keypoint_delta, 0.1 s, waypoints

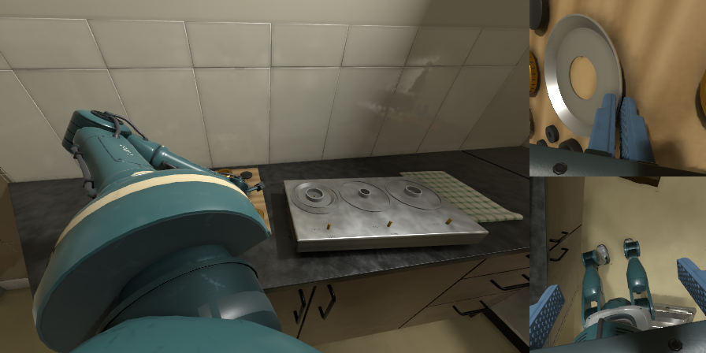R 377 13 4, 0 100 0, 50 0 -87, 110. L -108 462 509, -13 76 64, 16 66 -74, 6. Base. Head 60 34. Camera 492, 0 56 83, 100 0 0

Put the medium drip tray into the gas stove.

L501499500497496505499504496 B500500500 E498500
